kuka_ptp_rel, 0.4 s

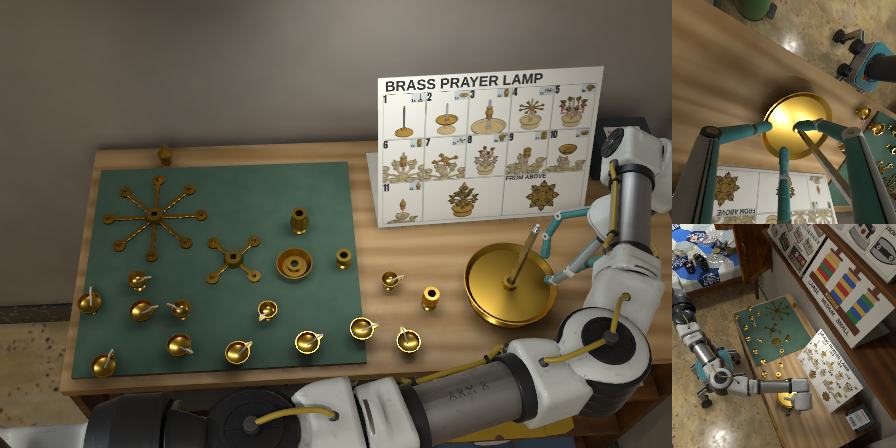R joints 82 82 -85 62 108 -89 -105, 418 -713 114, 4 31 -95, 11 95 31, 41, tips 0 -27 199, 24 13 199, -23 13 199. Torso joints 368. Base. Camera -177 -256 1183, 55 -6 -83, -7 -100 3

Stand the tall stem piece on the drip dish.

PTP_REL {A1 0.95, A2 -0.75, A3 0.64, A4 -0.53, A5 -0.71, A6 -1.28, A7 0.66}
GRIP(41.1)
